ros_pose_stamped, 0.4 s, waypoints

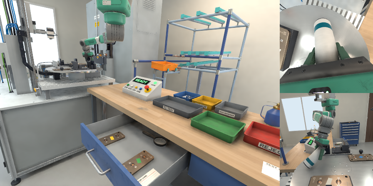R 552 444 405, 35 -6 -93, -17 -99 0, 60. Camera -968 -269 528, 96 8 -28, 10 -99 5
pose: {position: {x: 0.5521, y: 0.4438, z: 0.4047}, orientation: {x: 0.980, y: -0.084, z: 0.180, w: 0.017}}
gripper: {position: 0.0595}

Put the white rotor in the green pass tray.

pose: {position: {x: 0.5533, y: 0.4427, z: 0.4086}, orientation: {x: 0.979, y: -0.087, z: 0.183, w: -0.006}}
gripper: {position: 0.0495}
